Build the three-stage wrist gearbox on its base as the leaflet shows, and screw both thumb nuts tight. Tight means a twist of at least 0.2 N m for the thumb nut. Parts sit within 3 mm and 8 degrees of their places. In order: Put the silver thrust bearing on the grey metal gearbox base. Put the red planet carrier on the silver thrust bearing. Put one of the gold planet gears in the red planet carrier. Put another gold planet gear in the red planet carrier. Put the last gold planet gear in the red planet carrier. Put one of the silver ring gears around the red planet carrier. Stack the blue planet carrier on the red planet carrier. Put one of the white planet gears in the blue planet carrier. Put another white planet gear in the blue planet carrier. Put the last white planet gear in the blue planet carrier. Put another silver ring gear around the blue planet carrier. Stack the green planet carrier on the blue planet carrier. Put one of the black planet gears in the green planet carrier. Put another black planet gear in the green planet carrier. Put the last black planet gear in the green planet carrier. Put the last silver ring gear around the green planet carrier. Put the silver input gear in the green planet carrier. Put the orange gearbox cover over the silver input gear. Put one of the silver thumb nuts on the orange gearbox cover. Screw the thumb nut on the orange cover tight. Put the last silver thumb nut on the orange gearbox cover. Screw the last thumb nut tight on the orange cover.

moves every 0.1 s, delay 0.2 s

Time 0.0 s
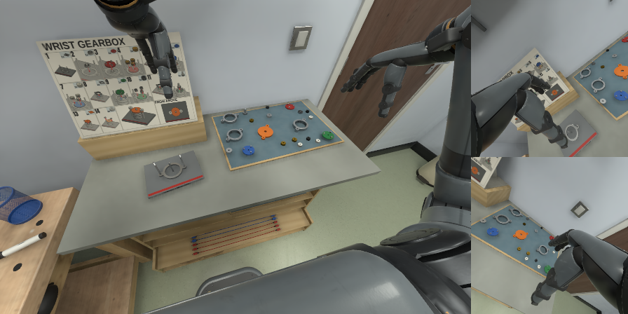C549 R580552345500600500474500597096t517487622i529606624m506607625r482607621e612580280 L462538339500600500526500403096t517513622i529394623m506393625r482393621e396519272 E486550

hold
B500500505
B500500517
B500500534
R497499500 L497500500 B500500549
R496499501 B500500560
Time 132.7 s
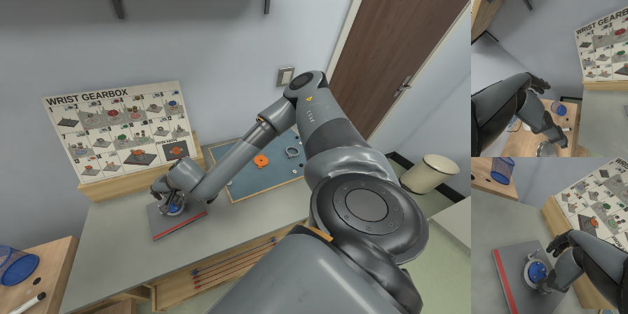C544 R442623325497600504410496543060t517508624i527585624m506585625r487540566e543540343 L390540277500600500589500454096t517513622i529394623m506393625r482393621e386522186 E462545

hold
R500500500
hold
hold
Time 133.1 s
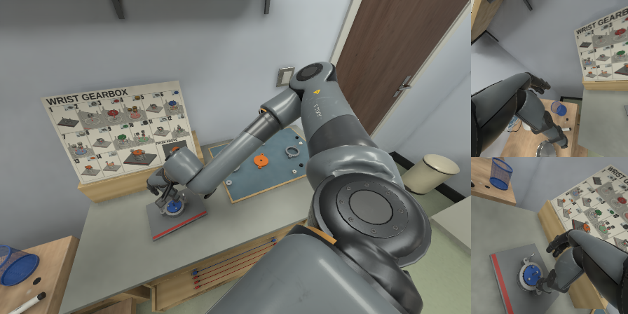C544 R442617325497600504410496543060t517508624i527585624m506585625r487540566e544536342 L390540277500600500589500454096t517513622i529394623m506393625r482393621e386522186 E462545

Rt500498500i500503501m500495499
Rt500491500i501510501m500479490
Rt500484500i502516500m500465473
Rt500482499i501515499m500466458
Rt500487498i501511498m500479465
Rt500493498
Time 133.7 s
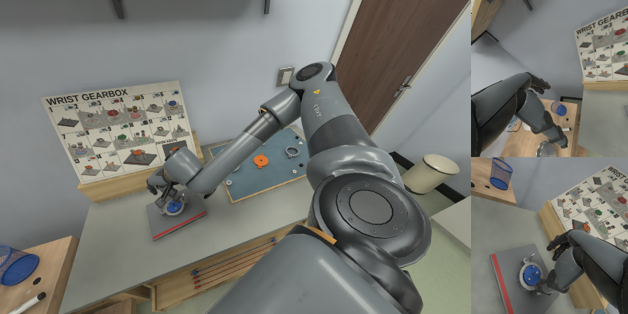C544 R442617325497600504410496543062t517501624i528595626m506565614r487540566e544536343 L390540277500600500589500454096t517513622i529394623m506393625r482393621e386522186 E462545

Rm500497493
Rm500499494
hold
hold
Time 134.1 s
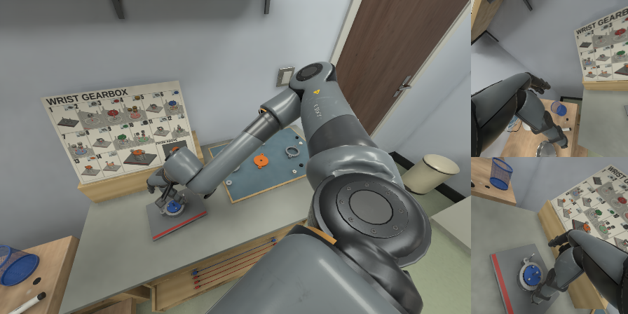C544 R442617325497600504410496543070t517488622i529604624m506544579r487540566e544536343 L390540277500600500589500454096t517513622i529394623m506393625r482393621e386522186 E462545

hold
Re506514501
Re509527501
R500499500e512531502
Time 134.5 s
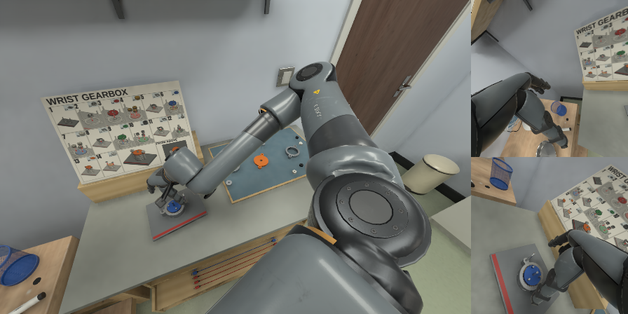C544 R442617325497600504410496543070t517487622i529604624m506543575r487540566e544536343 L390540277500600500589500454096t517513622i529394623m506393625r482393621e386522186 E462545

Re510531499 Le500499499
Re508533498
Re509532497
R500500501e508534495
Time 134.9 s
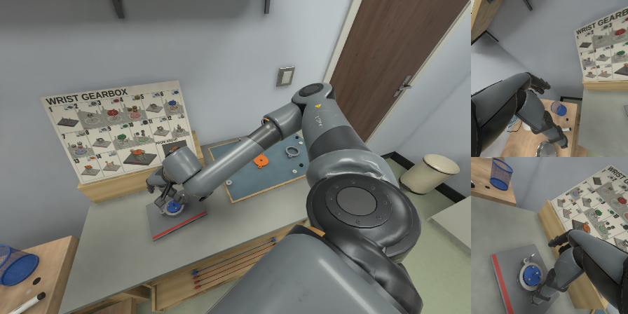C544 R441617324498600503410496543070t517487622i529604624m506543575r487540566e548549343 L390540277500600500589500454096t517513622i529394623m506393625r482393621e386522186 E462545

Re507536493
Re505537491
R500499500e504537489
R500499500e503538487
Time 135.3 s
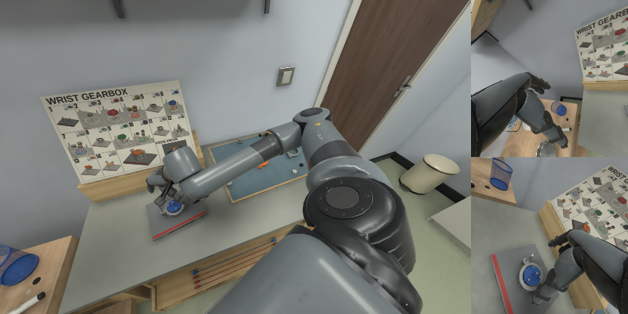C544 R442617325498600503410497543070t517487622i529604624m506543575r487540566e551564341 L390539278500600500589500454096t517513622i529394623m506393625r482393621e386522186 E462545

Re501540484
R500500501e499541481
Re499529485
R500500500500501500500
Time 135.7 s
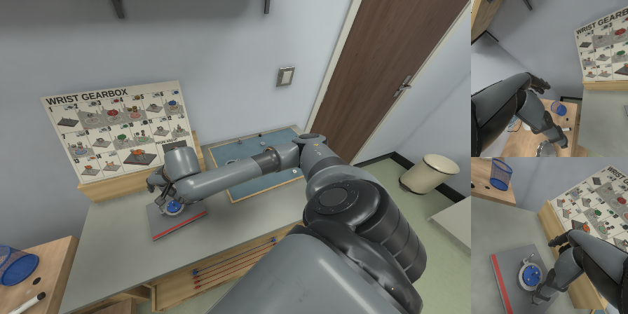C544 R442617324498600503410497543070t517487622i529604624m506543575r487540566e553580335 L390540277500600500589500454096t517513622i529394623m506393625r482393621e386522186 E462545

hold
R500500500
hold
hold
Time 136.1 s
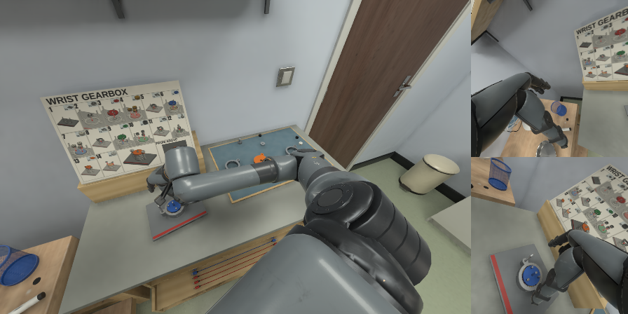C544 R442617325498600503410497543070t517487622i529604624m506543575r487540566e552588331 L390540277500600500589500454096t517513622i529394623m506393625r482393621e386522186 E462545

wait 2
R506496505500501500500t500510502i499496501
R512494511500503501500t500515502i499490501
R522496519500505501500t500517498i499489501
R530499526500505500500t500512494i499491499
R535502531500505500500t500511488i499492494
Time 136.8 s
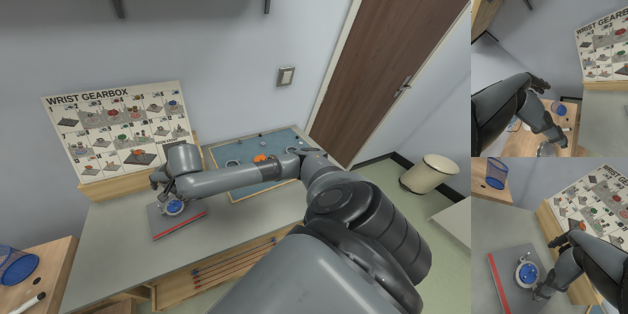C544 R444616327497600503411496545060t517495624i528599626m506543575r487540566e555587331 L390540278500600500589500454096t517513622i529394623m506393625r482393621e386522186 E462545

R537504533500505500500t500511486i499490489
R537505533500505500500t500511490i499488485
R537505533500506500500t500510494i499490488e535474489
R537505533500506500500t500510498i499490494
